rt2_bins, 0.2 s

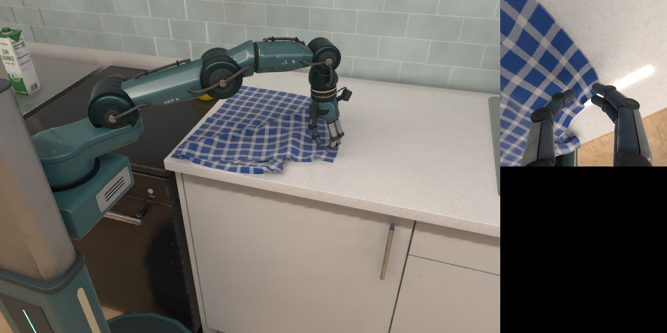R 423 -484 98, 1 -7 -100, -48 -88 6, 21, tips 0 -19 123, 10 18 123, -10 16 123. Camera -503 -665 699, 75 31 -58, 36 -93 -4

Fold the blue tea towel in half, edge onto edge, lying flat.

0 128 128 128 128 128 128 172 128 128 127 128 129 128 128 131 129
